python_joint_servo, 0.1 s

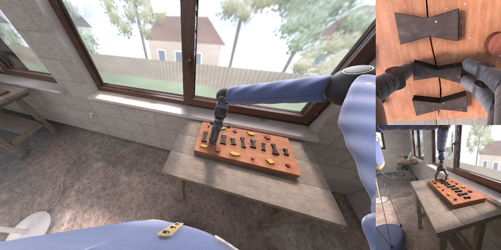R joints 94 16 -116 93 -64 3 -7, 763 7 64, 0 1 -100, -99 10 0, 78, tips 0 -52 177, 15 48 178, -15 48 178. Torso joints 714. Base. Camera 136 20 792, 67 21 -71, 29 -96 0
arm.servo_j([1.646, 0.281, -2.026, 1.625, -1.124, 0.044, -0.128])
arm.gripper.move(0.078)
arm.move_thumb(0.000, -0.052, 0.177)
arm.move_index(0.015, 0.048, 0.178)
arm.move_middle(-0.015, 0.048, 0.178)
torso.move(0.714)
base.move(0.000, 0.000, 0.000)

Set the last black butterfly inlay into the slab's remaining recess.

arm.servo_j([1.664, 0.296, -2.016, 1.652, -1.137, 0.048, -0.118])
arm.gripper.move(0.094)
arm.move_thumb(0.000, -0.060, 0.177)
arm.move_index(0.015, 0.058, 0.178)
arm.move_middle(-0.015, 0.058, 0.178)
